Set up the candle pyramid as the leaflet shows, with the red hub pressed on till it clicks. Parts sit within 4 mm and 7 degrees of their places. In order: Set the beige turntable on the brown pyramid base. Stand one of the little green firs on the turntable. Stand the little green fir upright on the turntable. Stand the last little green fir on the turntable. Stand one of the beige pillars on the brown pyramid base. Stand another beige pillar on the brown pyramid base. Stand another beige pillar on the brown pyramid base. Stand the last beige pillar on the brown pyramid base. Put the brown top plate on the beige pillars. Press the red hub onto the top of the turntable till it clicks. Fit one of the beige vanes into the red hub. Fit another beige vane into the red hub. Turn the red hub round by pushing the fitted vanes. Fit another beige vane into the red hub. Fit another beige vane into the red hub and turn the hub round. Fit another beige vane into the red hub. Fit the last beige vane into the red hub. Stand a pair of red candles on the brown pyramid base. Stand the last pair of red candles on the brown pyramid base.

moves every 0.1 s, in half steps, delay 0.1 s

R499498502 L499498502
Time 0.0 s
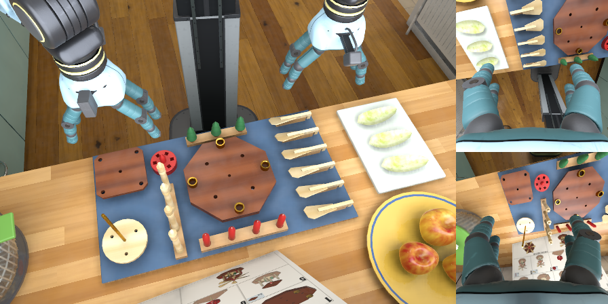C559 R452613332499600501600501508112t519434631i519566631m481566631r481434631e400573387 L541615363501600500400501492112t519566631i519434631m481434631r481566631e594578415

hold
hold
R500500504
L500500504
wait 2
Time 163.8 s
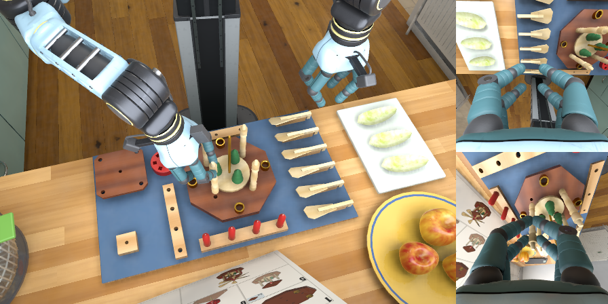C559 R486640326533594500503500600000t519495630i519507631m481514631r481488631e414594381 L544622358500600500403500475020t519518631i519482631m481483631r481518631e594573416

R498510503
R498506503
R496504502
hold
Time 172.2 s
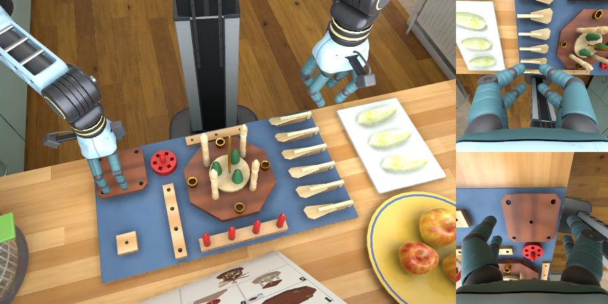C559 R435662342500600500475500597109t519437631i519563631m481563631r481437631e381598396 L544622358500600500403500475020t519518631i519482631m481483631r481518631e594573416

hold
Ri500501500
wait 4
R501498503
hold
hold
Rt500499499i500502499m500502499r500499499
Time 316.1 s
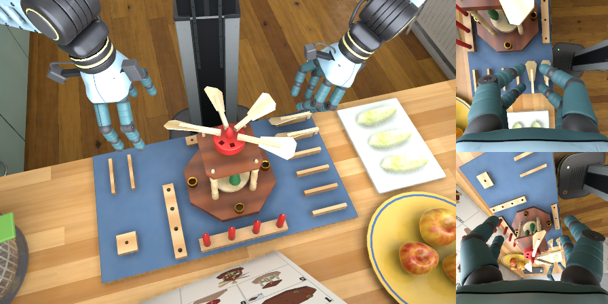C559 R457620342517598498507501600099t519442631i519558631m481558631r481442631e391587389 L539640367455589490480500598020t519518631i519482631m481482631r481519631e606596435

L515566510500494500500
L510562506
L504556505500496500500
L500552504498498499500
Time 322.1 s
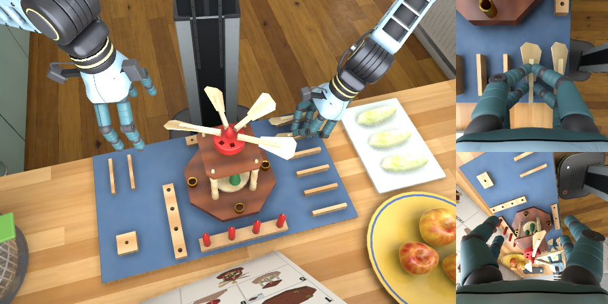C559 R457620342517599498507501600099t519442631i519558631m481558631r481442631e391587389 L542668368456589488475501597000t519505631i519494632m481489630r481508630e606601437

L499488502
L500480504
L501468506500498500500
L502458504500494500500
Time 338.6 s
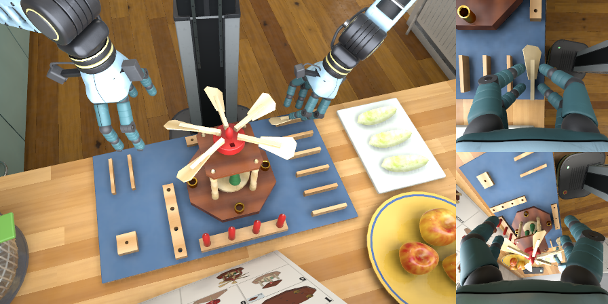C559 R457620342517599498507501600099t519442631i519558631m481558631r481442631e391587389 L539664379456589488475501597020t519518631i519482631m481482631r481518631e609598445

L499506502t500499500i500502500m500501500r500498500
L499508502i500501500r500499500
L499510502
L498512503t500496499i500506498m500506498r500494498
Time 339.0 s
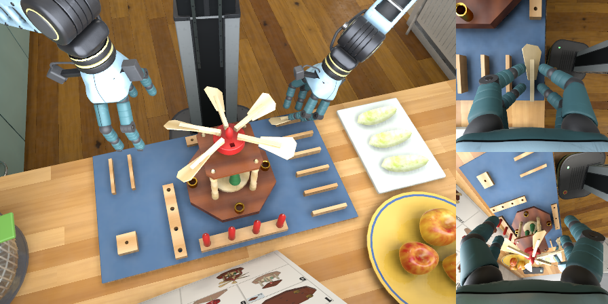C559 R457620342517599498507501600099t519442631i519558631m481558631r481442631e391587389 L539665379456589488475501597018t519517631i519483631m481482631r481517631e609599445

L500514504t500499500i500501500m500501500r500499500
L498512503t500497499i500506498m500505499r500494498
L499510502t500501501i500499501m500498501r500501501
Lt500500501m500500501
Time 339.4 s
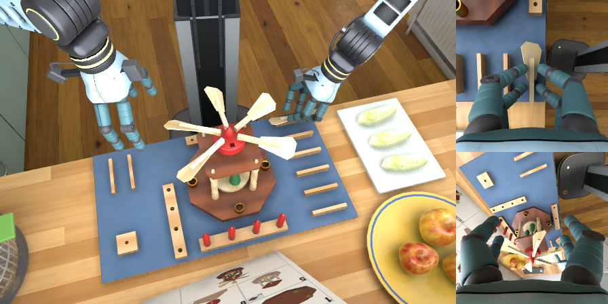C559 R457620342517599498507501600099t519442631i519558631m481558631r481442631e391587389 L539668380456589488475501597012t519515630i519487630m481486630r481514630e608599444

hold
hold
Lt500494500i500505500m500505500r500495500
hold
Lt500494500i500506500m500505500r500494500
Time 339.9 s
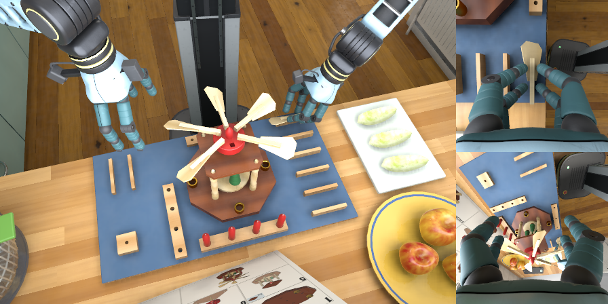C559 R457620342517599498507501600099t519442631i519558631m481558631r481442631e391587389 L539668379456589488475501597010t519513632i519487631m481486631r481513631e608600444

Lt500494500i500505500m500505500r500495500
Lt500494500i500505500m500501500r500499500
Lt500498499i500502499m500502499r500498499
Lt500497498i500506497m500507497r500493497
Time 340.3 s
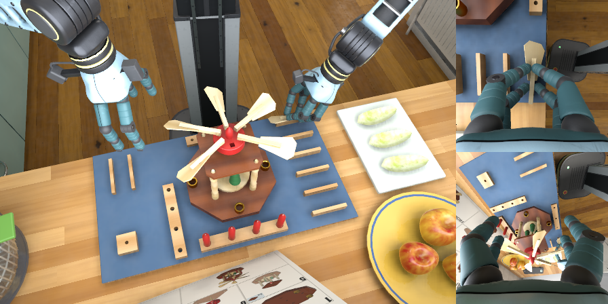C559 R457620342517599498507501600099t519442631i519558631m481558631r481442631e391587389 L539668379456589488475501597000t519506632i519492632m481489632r481511632e608600444

Lt500495497i500510495m500512495r500487495
Lt500493496i500512494m500513494r500486494
Li500511495
hold
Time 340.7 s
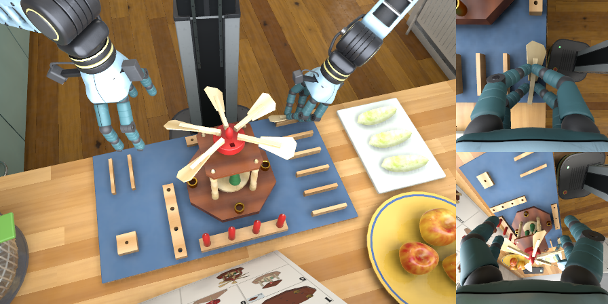C559 R457620342517599498507501600099t519442631i519558631m481558631r481442631e391587389 L539668379456589488475501597000t519505630i519493630m481490631r481510631e608600444

hold
L498496503
L498494503
L499486502
L499480502500498500500
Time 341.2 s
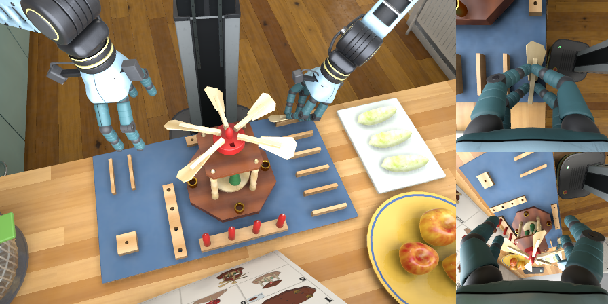C559 R457620342517599498507501600099t519442631i519558631m481558631r481442631e391587389 L539668380456589488475501597000t519505630i519493630m481490631r481510631e608599444

L501468503500492500500
L501458503499484502500
L503444502499476502500
L502434504499470502500
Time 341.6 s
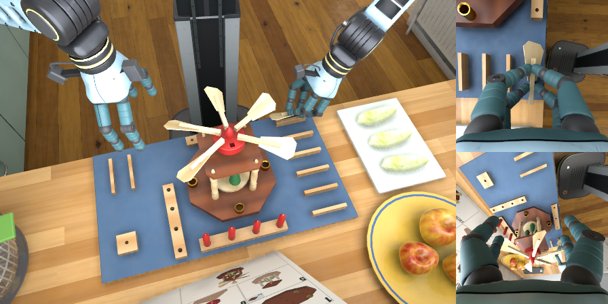C559 R457620342517599498507501600099t519442631i519558631m481558631r481442631e391587389 L539663379456589486470501596000t519505630i519494630m481490631r481510631e609598446

L504422505500464500500
L502414504500460500500
L502410501499458502500
L500410500499456502500
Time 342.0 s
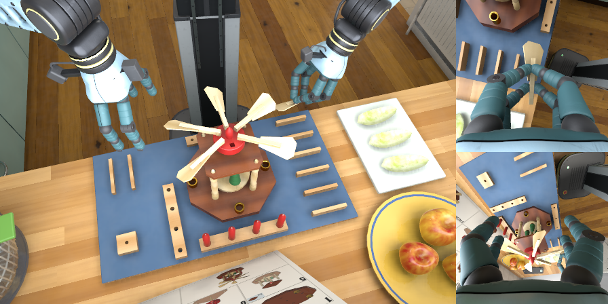C559 R457620342517599498507501600099t519442631i519558631m481558631r481442631e391587389 L540650380460589476451501587000t519505630i519494630m481490631r481510631e610593451

L497412498499456502500
L490412494499458502500
L485414486499460502500
L479418480501462503500
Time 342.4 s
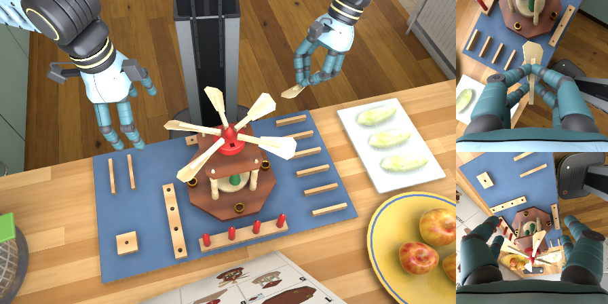C559 R457620342517599498507501600099t519442631i519558631m481558631r481442631e391587389 L540635379467588466430501571000t519505630i519494630m481490631r481510631e610590453

L472422473501464503500
L465430466499466502500e483494411
L460442458500466500500
L456454453498466499500
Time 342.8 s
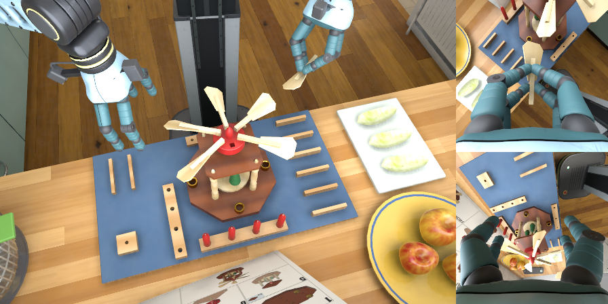C559 R457620342517599498507501600099t519442631i519558631m481558631r481442631e391587389 L536621374474588460416500554000t519505630i519494630m481490631r481510631e609590442

L456468449500466500500
Re503500499 L455478444497466501500e453488409
L456488439497466501500
L456494435497466501500
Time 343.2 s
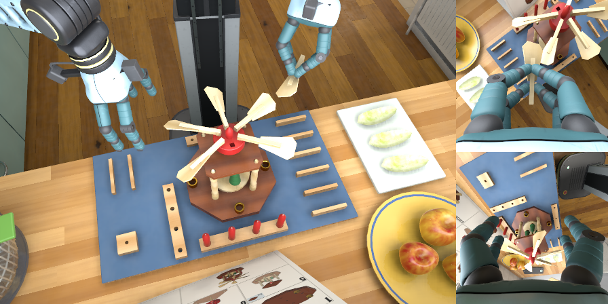C559 R457620342517599498507501600099t519442631i519558631m481558631r481442631e391587389 L528614365483588456406500535000t519505630i519494630m481490631r481510631e602589424

L454496434497466501500
L453498432497466501500
L451498431497466501500
L448500432497466501500
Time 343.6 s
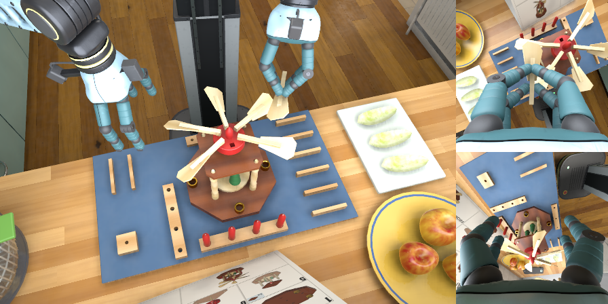C559 R457620342517599498507501600099t519442631i519558631m481558631r481442631e391587389 L521614353493588453401500515000t519505630i519494630m481490631r481510631e591587410

L450500433497464501500
L452500434496466502500
L453500435496466502500
L457502437496468502500
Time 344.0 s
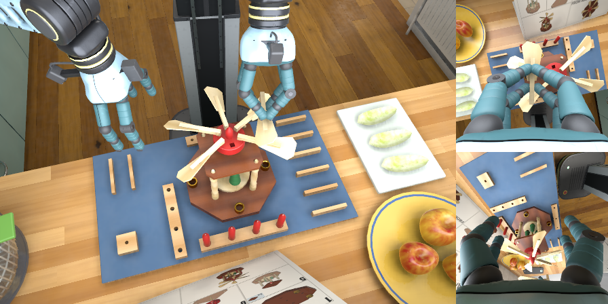C559 R457620342517599498507501600099t519442631i519558631m481558631r481442631e391587389 L512613340503588452400500493000t519505630i519494630m481490631r481510631e577585399

L460506444497470501500
L467512451497476501500
L474518462497482501500
L482522472497486501500
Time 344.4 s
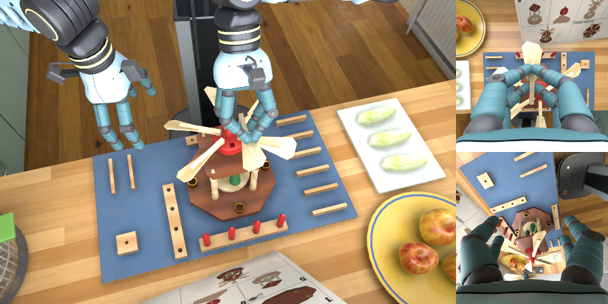C559 R457620342517599498507501600099t519442631i519558631m481558631r481442631e391587389 L505614330511588453403499475000t519505630i519494630m481490631r481510631e563583393

L491524485
L497524493
L503522499
L503520502
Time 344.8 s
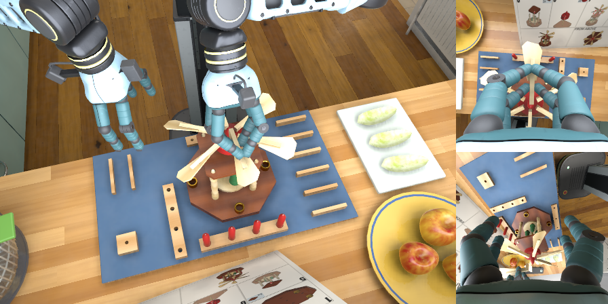C559 R457620342517598498507501600099t519442631i519558631m481558631r481442631e391587389 L502618325514587453405499469000t519505630i519494630m481490631r481510631e558584392

L502514504
L502510504
hold
L501504503
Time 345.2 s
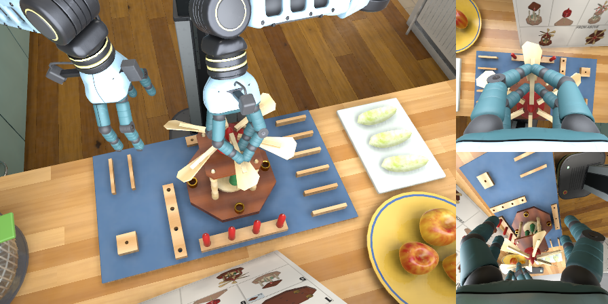C559 R457620342517598498507501600099t519442631i519558631m481558631r481442631e391587389 L502621325514587453405499469000t519505630i519494630m481490631r481510631e559586392

hold
hold
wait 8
L502498504
L504498505
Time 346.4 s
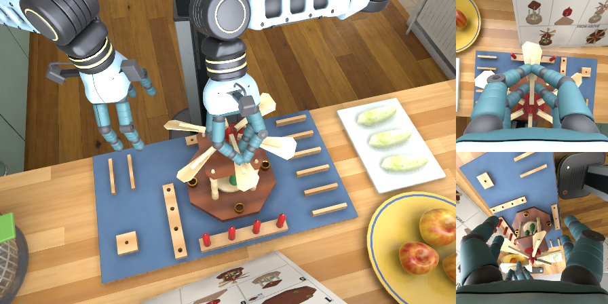C559 R457620342517598498507501600099t519442631i519558631m481558631r481442631e391587389 L502622325514587453405499469000t519505630i519494630m481490631r481510631e559586392

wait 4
L501500503
hold
L502502501
L502504501
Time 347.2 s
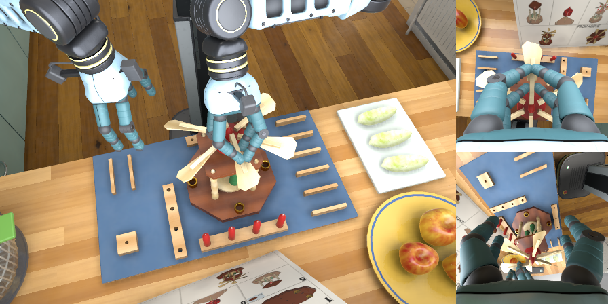C559 R457620342517598498507501600099t519442631i519558631m481558631r481442631e391587389 L502622326514587453405499469000t519505630i519494630m481490631r481510631e560586392

hold
L499504502
L499504502
L501504503
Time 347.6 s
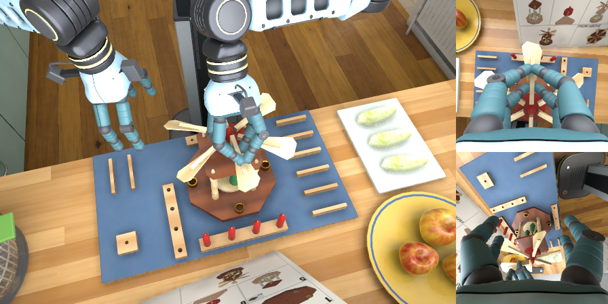C559 R457620342517598498507501600099t519442631i519558631m481558631r481442631e391587389 L502623325514587453405499469000t519505630i519494630m481490631r481510631e559587392

L503504502
L503506502
L502506504
L501506503
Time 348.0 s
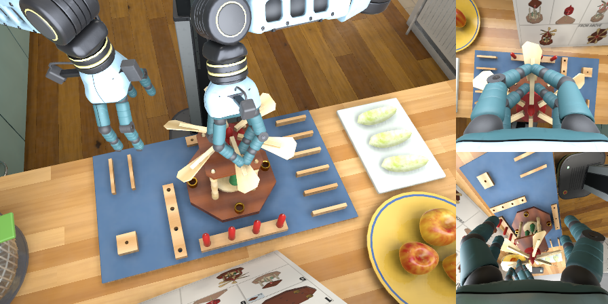C559 R457620342517598498507501600099t519442631i519558631m481558631r481442631e391587389 L502624325514587453405499469000t519505630i519494630m481490631r481510631e560587392

L501506503
L501506503
L501506503
L501504503
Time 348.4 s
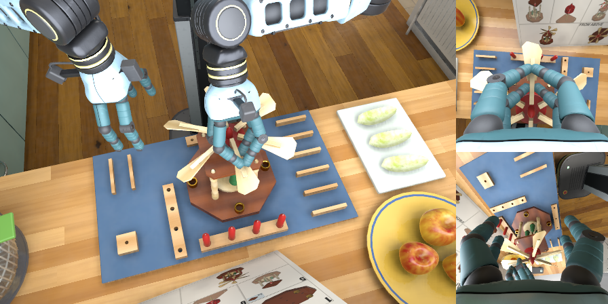C559 R457620342517598498507501600099t519442631i519558631m481558631r481442631e391587389 L502625325514587453405499469000t519505630i519494630m481490631r481510631e560588392

L501506503
L501506503
hold
L502502504
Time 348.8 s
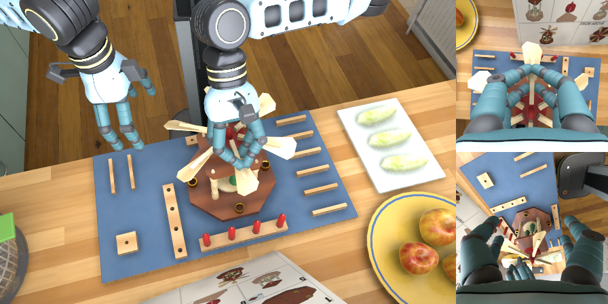C559 R457620342517598498507501600099t519442631i519558631m481558631r481442631e391587389 L502626325514587453405499469000t519505630i519494630m481490631r481510631e560588392

hold
hold
hold
hold
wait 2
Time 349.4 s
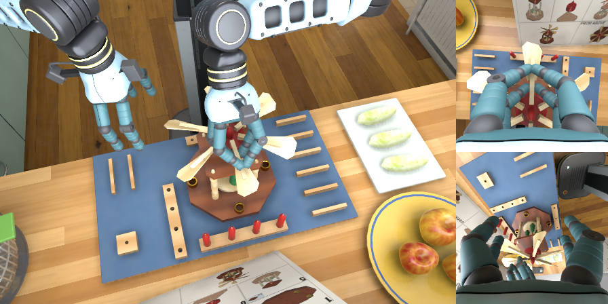C559 R457620342517598498507501600099t519442631i519558631m481558631r481442631e391587389 L502627325514587453405499469000t519505630i519494630m481491631r481510631e560588392

hold
Lt500496498i500508496m500510496r500489495
Lt500503500i500500499m500503498r500497498
Lt500510501i500491500m500495500r500505499
Lt500512501i500488501m500492500r500508500
Lm500491500r500509500
Lm500494500r500506500
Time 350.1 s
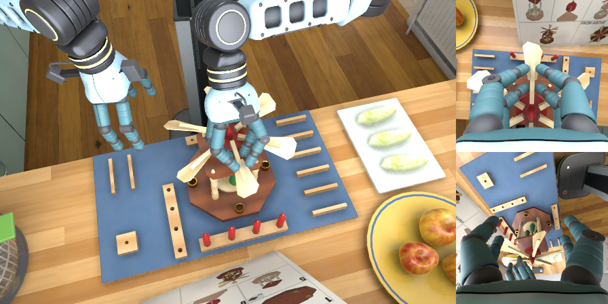C559 R457620342517598498507501600099t519442631i519558631m481558631r481442631e391587389 L502627325514587453405499469013t519515631i519486631m481486631r481514631e560588392

Lr500502500
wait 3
L501496503m500501500
L502490501
L501480503
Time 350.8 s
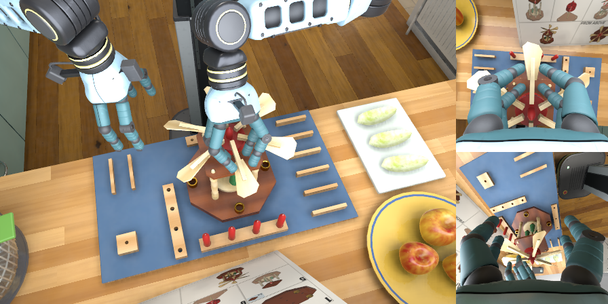C559 R457620342517598498507501600099t519442631i519558631m481558631r481442631e391587389 L502627325514587453405499469020t519518631i519482631m481481631r481518631e560588392

L501470503
L502462504
L503458502
L503460502
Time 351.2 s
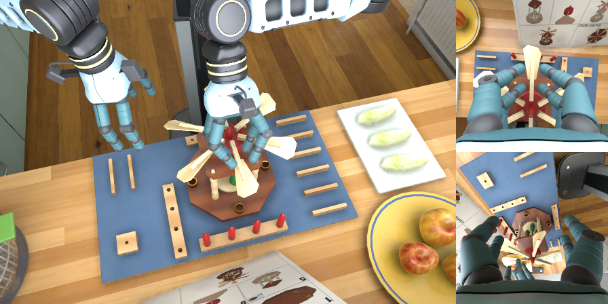C559 R457620342517598498507501600099t519442631i519558631m481558631r481442631e391587389 L502622325514587453405499469020t519518631i519482631m481482631r481518631e559586392

L502468501
L501480503
L501490503
hold
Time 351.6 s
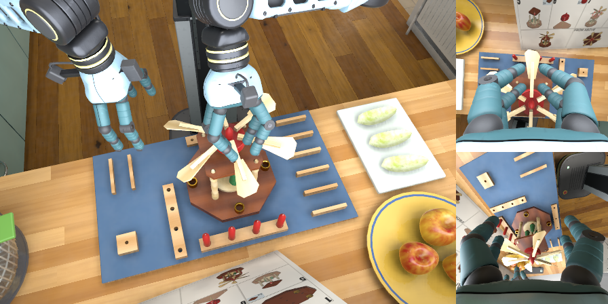C559 R457620342517598498507501600099t519442631i519558631m481558631r481442631e391587389 L503617325514587453405499469020t519518631i519482631m481482631r481518631e559584392

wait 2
Rt500499500i500501500
Rt500497500i500503500m500503500r500498500
Rt500495501i500506500m500505500r500495500
Rt500493500i500507500m500507500r500493500
Ri500506500m500506500r500494500
